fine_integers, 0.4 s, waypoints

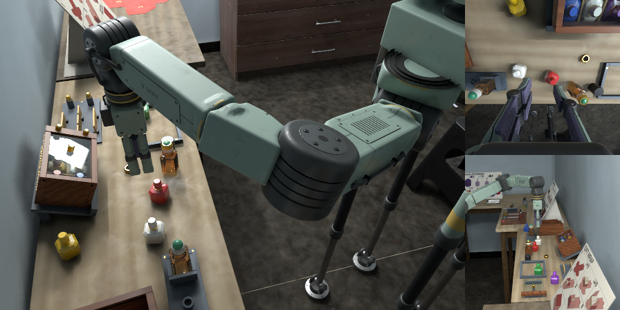R 671 -247 164, 0 0 -100, -29 -96 0, 38. Camera 804 322 699, -38 -62 -69, -85 52 0
67052,-24661,16415,-31059,4637,67,3794

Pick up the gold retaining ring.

66698,-36567,12182,-31090,4644,-7,3962
